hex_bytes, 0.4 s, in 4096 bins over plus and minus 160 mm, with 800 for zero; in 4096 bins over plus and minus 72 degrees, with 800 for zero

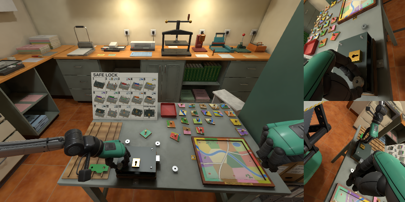R 289 315 155, 0 100 0, -100 0 8, 0, tips 15 59 118, 22 44 122, 5 40 120, -10 42 57, -21 42 51. L -134 519 261, 0 100 -1, -91 -1 -42, 17, tips 13 -31 124, 24 -63 125, 6 -62 125, -10 -43 56, -22 -42 51. Base. Head 6 34. Camera 1397, 0 60 80, 100 1 0

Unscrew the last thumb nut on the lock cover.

800800800800800800FFF8008008008008008008008008008008008008008008008057FF80280B8014BFFAA800800800800800800800800800800800800800800800800800800800800
